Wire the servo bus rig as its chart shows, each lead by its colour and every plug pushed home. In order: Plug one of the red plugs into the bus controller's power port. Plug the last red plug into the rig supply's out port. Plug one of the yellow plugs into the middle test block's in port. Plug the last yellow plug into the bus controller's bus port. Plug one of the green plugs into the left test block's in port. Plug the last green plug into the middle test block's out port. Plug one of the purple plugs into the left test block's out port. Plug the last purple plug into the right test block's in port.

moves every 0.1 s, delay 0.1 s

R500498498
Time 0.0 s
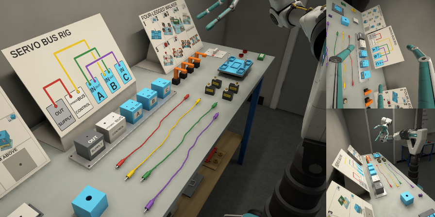C535 R523551466413548490471466589175t500404700i583548700m417548700e624573529

B495500500
B482502500
B466503500
R504497494 B457504500
B458504500
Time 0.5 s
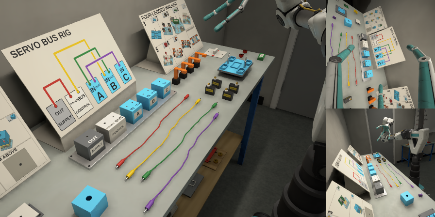C535 R531551461413548490470466589175t500404700i583548700m417548700e630573525

B468503500
B484501500
hold
hold
hold
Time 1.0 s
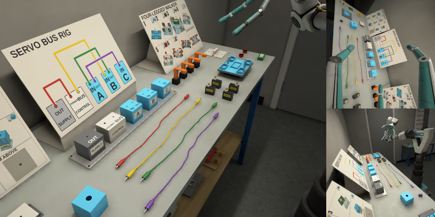C535 R540551455413548490471466589175t500404700i583548700m417548700e641573518

hold
hold
hold
hold
hold
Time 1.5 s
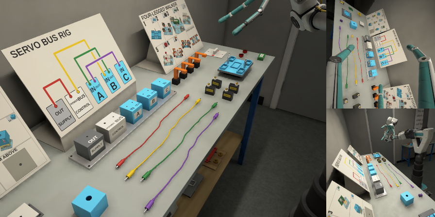C535 R540551455413548490471466589175t500404700i583548700m417548700e641573518

hold
R500499496499500499500
R500501492497499498500e506501500
R500503487494497497500e507501499
R500505481491496496500e507500499
R501506476488495494500e506501500
R502507471484495492500e505500500
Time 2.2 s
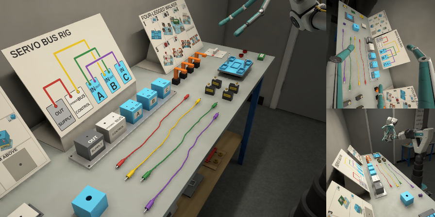C535 R540553452415550485468472590175t500404700i583548700m417548700e641572518

R504508467480494489500e505499500
R505508463477494487500e504499500
R506506460473493484500e504499500
R507504457470494482500e503498500
R508501456466495478500e503498500
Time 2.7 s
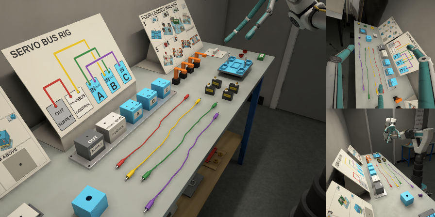C535 R542557438425555464459503591175t500404700i583548700m417548700e639571518

R509497456463497475500e502498500
R509491456459498470500e501497500
R510485457456500465500e500498500
R509478459454501460500e500498501
R508471463452502455500e498500500
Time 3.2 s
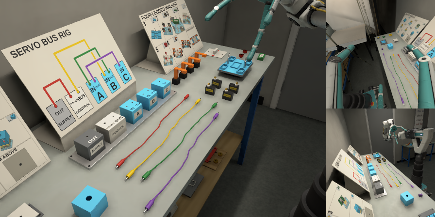C535 R547557419447551433468561572175t500404700i583548700m417548700e637569518

R504466468452503450500e495501500
R498462475452503445500e494502500
R489460482453504441500e493502500
R478461491453504437500e492501499
R467464498454504433500e491501499
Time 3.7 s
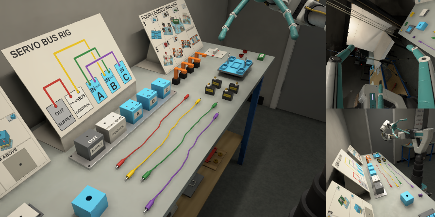C535 R551545405469528409522595522175t500404700i583548700m417548700e633568518

R456468505454504429500e491499499
R446473510456503426500e488498499
R439477513457501424500e486496499
R436481512457499424500e480493497
R433486510458497423500e479490497
